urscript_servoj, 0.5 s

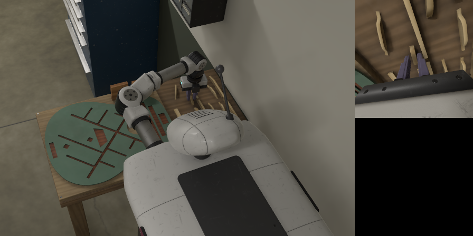R joints -16 102 94 91 78 85 -65, 718 -275 5, 0 0 -100, -16 -99 0, 18. Torso joints 580. Base. Camera -342 364 1404, 54 -30 -78, -40 -91 7
servoj([-0.2762, 1.7772, 1.6491, 1.5953, 1.3653, 1.4888, -1.1420])
rq_move(213)
set_torso([0.580])
set_base([0.000, 0.000, 0.0000])

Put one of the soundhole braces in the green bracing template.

servoj([-0.2762, 1.7678, 1.6600, 1.5994, 1.3751, 1.4768, -1.1445])
rq_move(255)
set_base([0.000, 0.000, -0.0001])
